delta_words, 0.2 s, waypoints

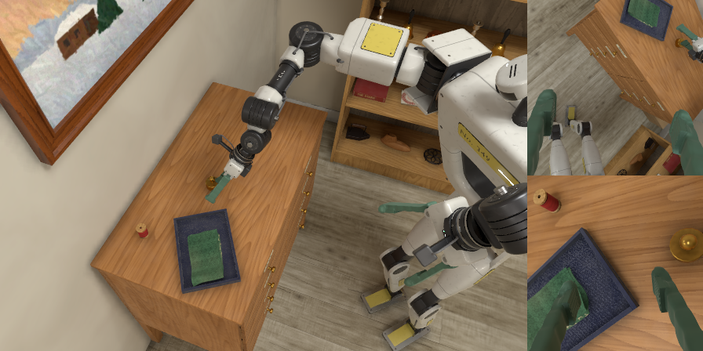R -152 1125 774, -53 84 -13, 24 30 92, 80. L 255 706 364, -33 89 31, -29 -41 86, 124. Camera 1242, 0 81 59, 100 0 0

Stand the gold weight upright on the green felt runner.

R left 3 down 1 away 21 tipaway 8 ccw 9 tipleft 2 L right 0
